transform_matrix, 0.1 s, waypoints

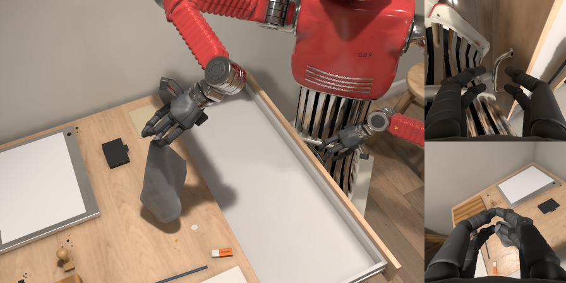R 647 -377 1022, 44 -65 -62, -90 -36 -26, 0, tips 18 -3 147, 18 6 149, -18 13 146, -18 -3 148. L 191 28 576, 15 -56 -81, 60 -60 53, 33, tips 19 25 147, 18 -25 146, -18 -25 147, -18 25 146. Camera 1215 30 1793, -59 -26 -76, -35 93 -4
right matrix: 0.056 -0.897 0.439 0.647 -0.672 -0.359 -0.648 -0.377 0.739 -0.259 -0.622 1.022; gripper: 0.000; thumb: 0.018 -0.003 0.147; index: 0.018 0.006 0.149; middle: -0.018 0.013 0.146; ring: -0.018 -0.003 0.148
left matrix: 0.788 0.596 0.154 0.191 0.565 -0.602 -0.564 0.028 -0.243 0.531 -0.811 0.576; gripper: 0.033; thumb: 0.019 0.025 0.147; index: 0.018 -0.025 0.146; middle: -0.018 -0.025 0.147; ring: -0.018 0.025 0.146

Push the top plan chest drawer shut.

right matrix: 0.056 -0.897 0.439 0.647 -0.672 -0.359 -0.648 -0.377 0.739 -0.259 -0.623 1.022; thumb: 0.018 0.027 0.127; index: 0.018 -0.038 0.115; middle: -0.018 -0.028 0.120; ring: -0.018 0.038 0.115
left index: 0.018 -0.025 0.147; ring: -0.018 0.025 0.147
